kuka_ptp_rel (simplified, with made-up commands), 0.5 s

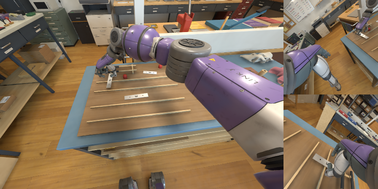R joints 112 -1 -89 42 114 -60 -53, 603 121 46, 0 0 -100, 6 100 0, 16, tips 17 25 106, 17 69 107, 6 43 74, -10 40 66. L joints 126 107 -63 119 96 -85 14, 353 444 262, 0 0 -100, -100 0 0, 96, tips 15 12 123, 21 -106 124, 4 -106 125, -13 -107 122. Torso joints 398. Base. Head -8 52. Camera 171 -11 410, 61 -9 -79, -14 -99 0

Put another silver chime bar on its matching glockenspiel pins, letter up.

R: PTP_REL {A1 -2.85, A2 -1.02, A3 0.47, A4 -2.54, A5 -1.00, A6 1.05, A7 -2.50}
R: GRIP(16.1)
